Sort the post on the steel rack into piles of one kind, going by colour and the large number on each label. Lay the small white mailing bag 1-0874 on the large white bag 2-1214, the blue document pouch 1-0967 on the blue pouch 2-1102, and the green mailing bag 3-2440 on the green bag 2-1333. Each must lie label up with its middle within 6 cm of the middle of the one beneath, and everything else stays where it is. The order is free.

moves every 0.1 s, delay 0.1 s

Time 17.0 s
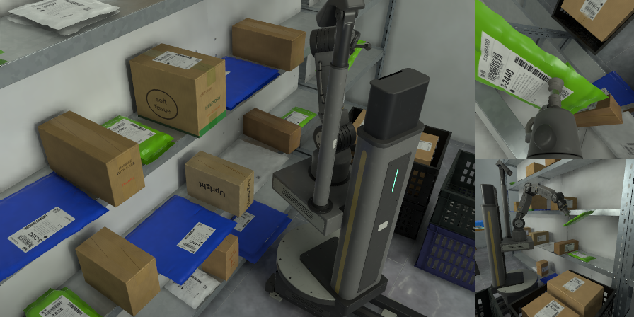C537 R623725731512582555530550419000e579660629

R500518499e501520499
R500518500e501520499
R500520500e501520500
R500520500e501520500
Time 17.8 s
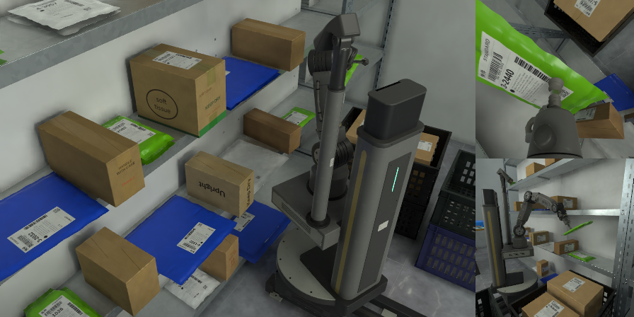C537 R623743731512582555530550419000e579678629

R500520500e501520499
R500520500e500520500
R500519499e500520499
R500519499e501520499
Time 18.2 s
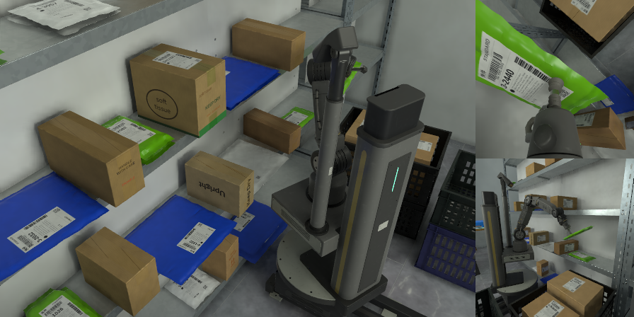C537 R623752731512582555530550419000e579687629

R500520500e501520500
R500519500e501520500
R500520500e501520499
R500520500e501520500
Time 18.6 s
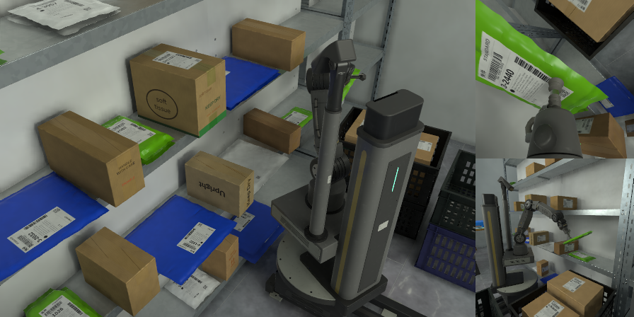C537 R623761731512582555530550419000e579696629

R500520500e500520500
R500519500e500520499
R500518500e501520499
R500516500e501519498
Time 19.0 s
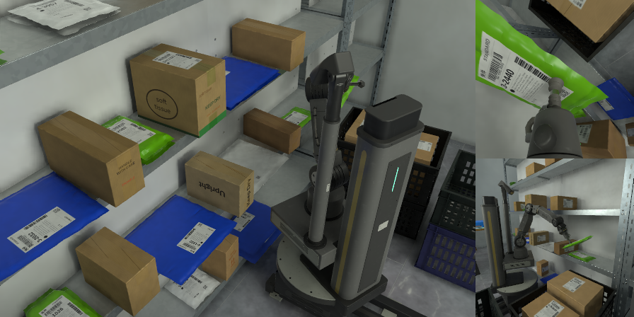C537 R623770731512582555530550419000e579706629

R500514499e501519498
R500511499e501515498
R499508500e501509499
Re501504500
